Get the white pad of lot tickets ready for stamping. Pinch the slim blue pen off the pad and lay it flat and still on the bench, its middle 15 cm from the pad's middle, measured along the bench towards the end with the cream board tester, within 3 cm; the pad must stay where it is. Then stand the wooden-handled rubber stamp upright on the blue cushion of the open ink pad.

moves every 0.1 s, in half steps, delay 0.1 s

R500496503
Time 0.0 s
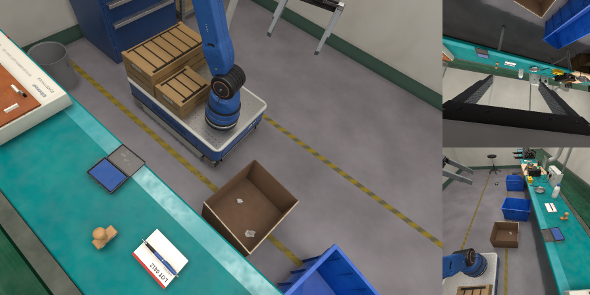C559 R558599399464554424590497456128

R492502491502504496500
R476510474502510487500
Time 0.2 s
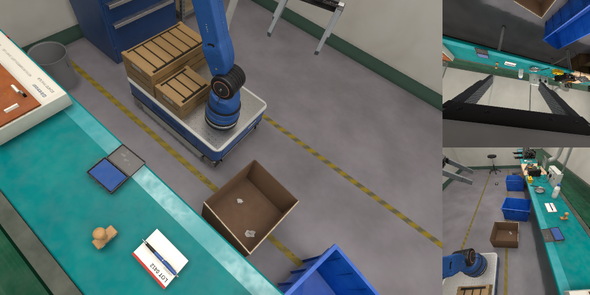C559 R558599399464554424589497455128

R463518458502514482500
R457520450504516477500
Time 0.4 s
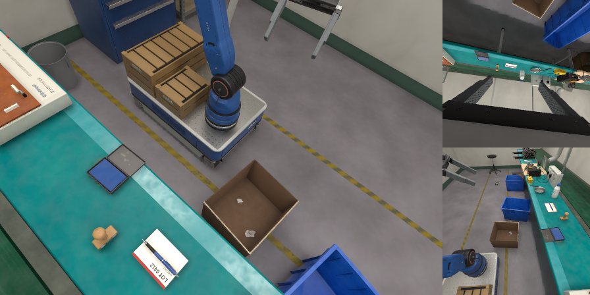C559 R555601395464557426587493451128

R455522446504516477500
R454522444504518477500
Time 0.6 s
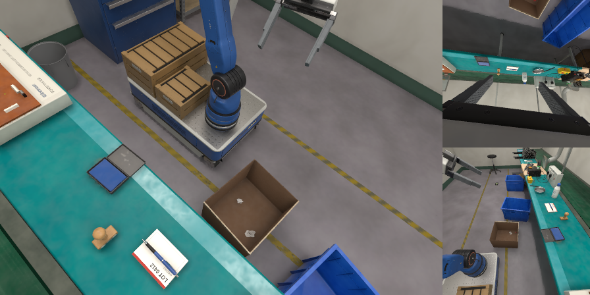C559 R550604389464561429583487446128

R453522443505518476500
R453522440504520475497
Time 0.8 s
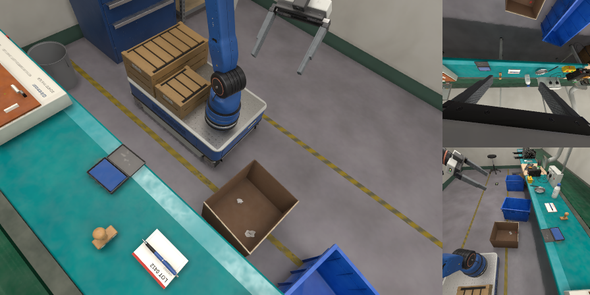C559 R546606383465565433578481441128

R449524439504520475500
R446526433505522473493
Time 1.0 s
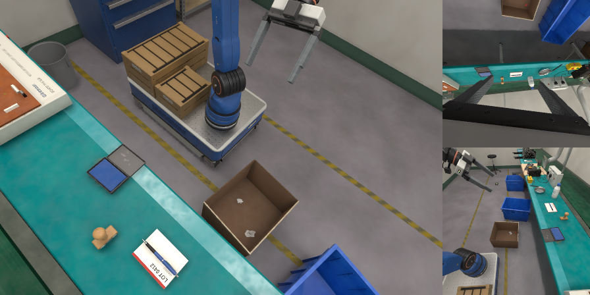C559 R541609377467570437572475435125

R443528430505522470500
R442530426505524470492
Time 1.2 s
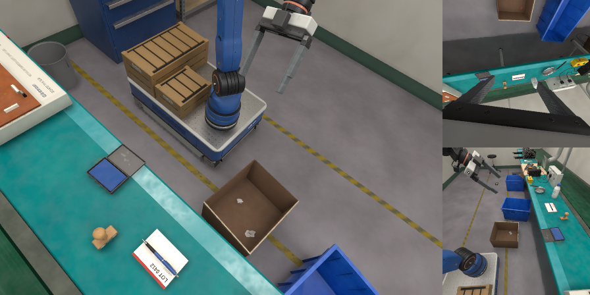C559 R535612369470575441564470429118

R441528427505524470500
R442530426505524470493
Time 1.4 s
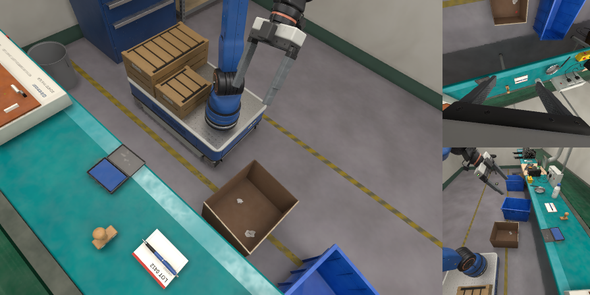C559 R529616361473579445554465424110

R442528426504524469500
R443528424505524470492
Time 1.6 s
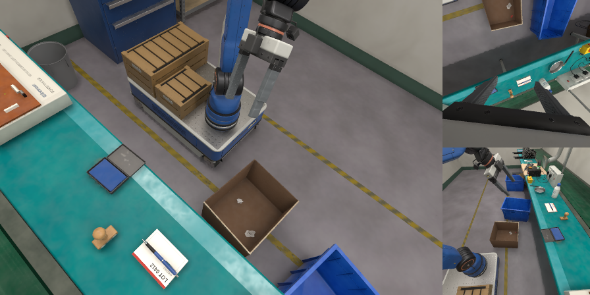C559 R523620354478583449543462418103

R445528426505524470500
R445528426504524472492
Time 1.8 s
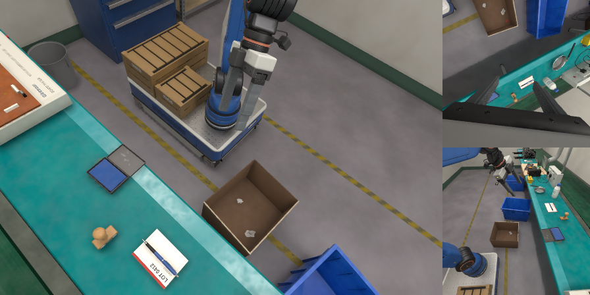C559 R517623345483587453532459414095

R443528427504524472500
R445528426505522470493
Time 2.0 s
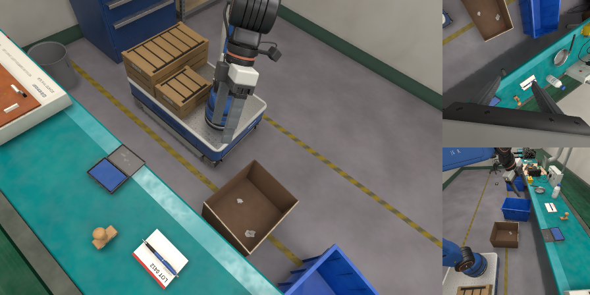C559 R511626337489589456520458411087

R445528426505522470500
R446528427505524470492
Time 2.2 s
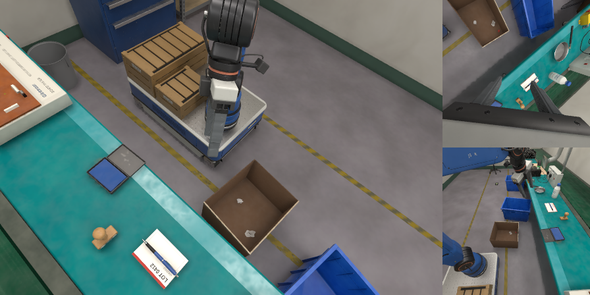C559 R506630329496591458508459409080

R448530426505524470500
R448532426505524470493
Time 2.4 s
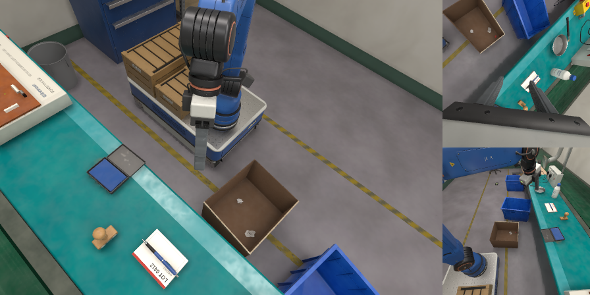C559 R500633322502592461495461408072

R449532424505522470500
R450532426505522470492
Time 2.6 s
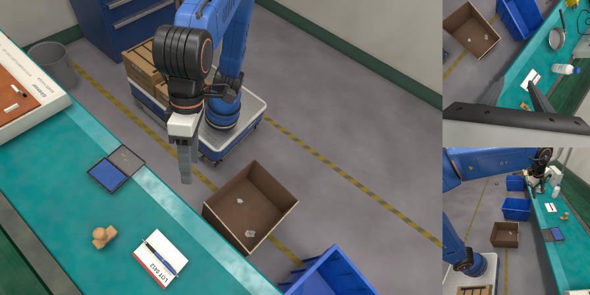C559 R494637313509592462483464408065

R452536425505524470500
R453538426505524470493
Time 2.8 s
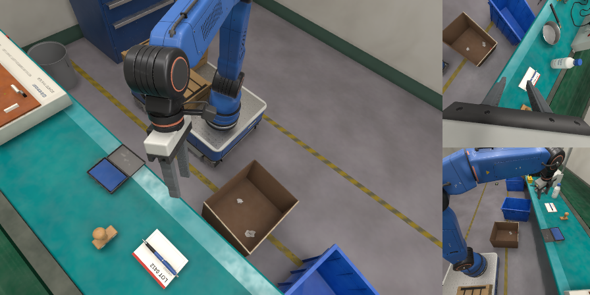C559 R489641305516592464472469409057

R453540426505522470500
R456542426505522470492
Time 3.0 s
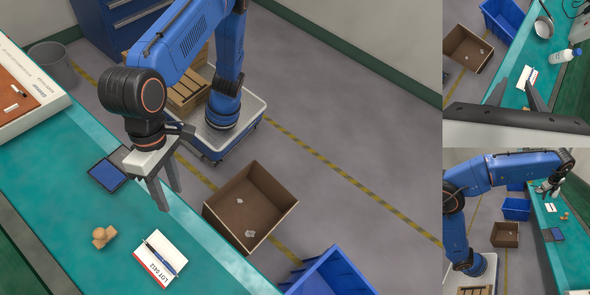C559 R484646297523591464461475411050

R459548426504524469500
R466552431504524469500
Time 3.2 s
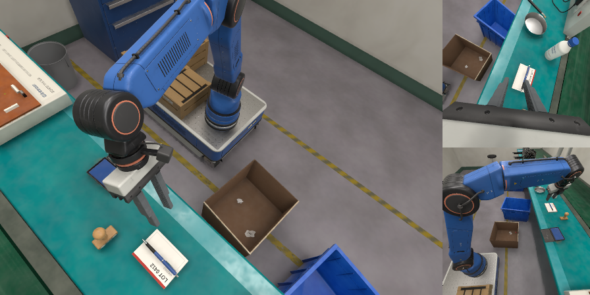C559 R480651289529589464452481414042

R473556438504522472500
R482554446504520475500
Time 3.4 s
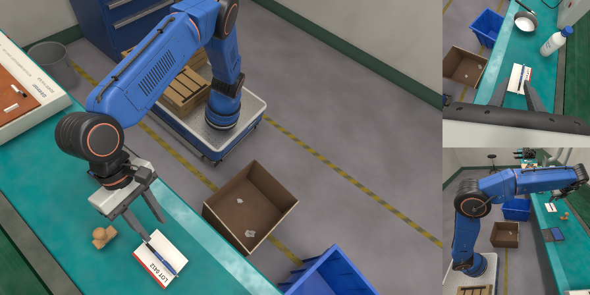C559 R476657282536586463443489419042

R490550460504516477500
R498542474502512485503
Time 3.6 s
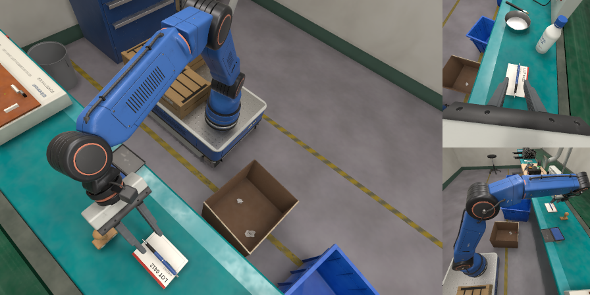C559 R475663276541583462437496423042

R503532486500506492500
R506520495
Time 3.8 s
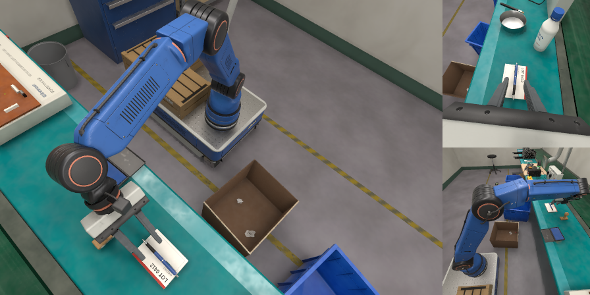C559 R475668274543581462434500425042

R503510497499502499500
R501500501500502500503
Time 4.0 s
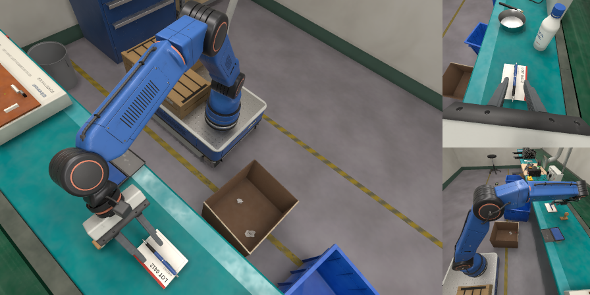C559 R475670273544581461434500425045

R500494503500500500495
hold
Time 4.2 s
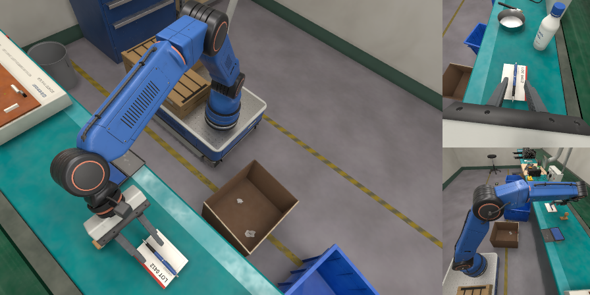C559 R475670273544581461433500426044

hold
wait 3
R498492504
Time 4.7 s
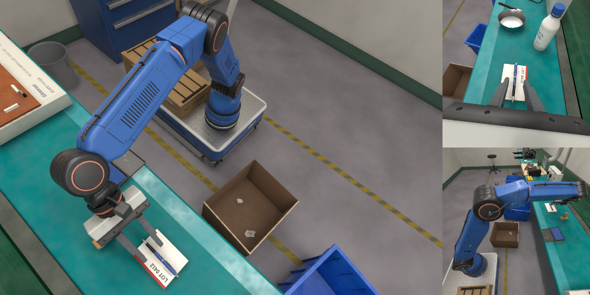C559 R475670273544581461434500425040

R500490506
hold
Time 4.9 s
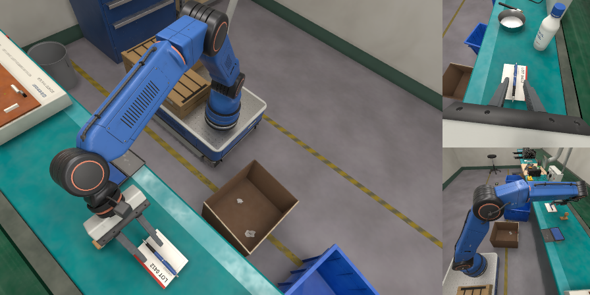C559 R475670273544581461434500425040

hold
hold
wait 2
